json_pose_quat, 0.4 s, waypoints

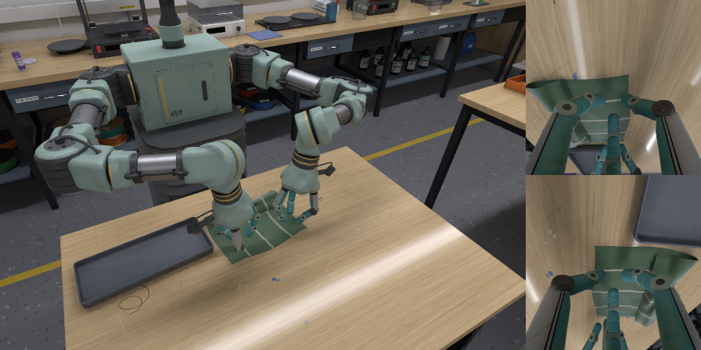R 523 -34 40, -5 16 -99, -93 36 11, 27, tips 0 -21 146, 19 11 146, -19 10 146. L 517 109 42, 2 -19 -98, 85 53 -8, 28, tips 0 22 147, 19 -11 147, -19 -11 146. Base. Camera 1013 -231 628, -70 37 -61, 47 88 0
{"right": {"position": [0.523, -0.034, 0.040], "rotation": [0.023, -0.561, 0.823, 0.079], "gripper": 0.027, "thumb": [0.000, -0.021, 0.146], "index": [0.019, 0.011, 0.146], "middle": [-0.019, 0.010, 0.146]}, "left": {"position": [0.517, 0.109, 0.042], "rotation": [0.055, 0.480, 0.872, -0.076], "gripper": 0.028, "thumb": [0.000, 0.022, 0.147], "index": [0.019, -0.011, 0.147], "middle": [-0.019, -0.011, 0.146]}, "base": [0.000, 0.000, 0.000]}

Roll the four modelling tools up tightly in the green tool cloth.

{"right": {"position": [0.533, -0.036, 0.027], "rotation": [0.039, -0.537, 0.839, 0.079], "thumb": [0.000, -0.022, 0.146], "index": [0.019, 0.010, 0.147], "middle": [-0.019, 0.011, 0.147]}, "left": {"position": [0.523, 0.100, 0.027], "rotation": [0.045, 0.463, 0.882, -0.072], "middle": [-0.019, -0.011, 0.147]}}
